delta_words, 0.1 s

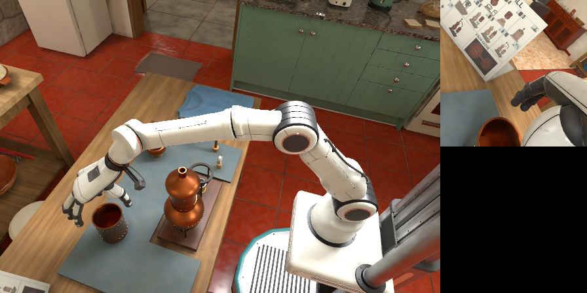R -301 827 433, 0 100 0, -91 0 -41, 127, tips 21 -6 177, 34 140 178, 9 144 178, -14 57 94, -30 56 85. Base. Camera 998, 6 75 66, 100 -7 0

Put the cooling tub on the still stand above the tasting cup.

R left 2 down 12 away 2 tipaway 0 close 10t500504500i500495500m500492500r500500500l501500500 B500500500
